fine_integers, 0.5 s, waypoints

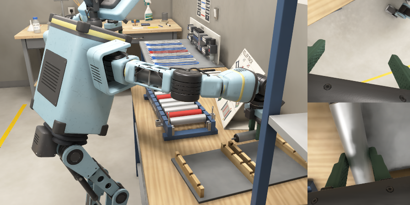R 407 -663 69, 0 0 -100, -33 -94 1, 35. L 370 328 264, 0 0 -100, -93 -36 0, 110. Base. Camera -532 -1278 682, 54 74 -41, 80 -60 -2
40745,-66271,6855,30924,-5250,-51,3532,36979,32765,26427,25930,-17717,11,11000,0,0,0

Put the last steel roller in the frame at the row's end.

39858,-60872,16219,30633,-6757,-134,2631,36960,32800,26421,25929,-17717,17,11000,-4,-11,-2
